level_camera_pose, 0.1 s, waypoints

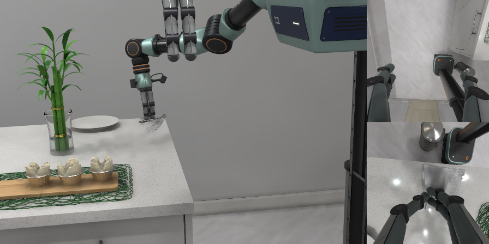R -138 416 1718, 11 98 -18, 23 -20 -95, 0, tips 0 -6 147, 12 6 148, -12 6 148. L -13 75 740, 0 100 0, -12 0 99, 126, tips 0 75 145, 12 -74 147, -12 -74 147. Camera 1415, -1 25 97, 100 4 0
R466604679511598482523480405000t500500500i500500500m500500500 L497519435500600500488500599126t500500500i500500500m500500500

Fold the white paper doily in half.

R480606673531594483521476405000t500508497i500493497m500495498
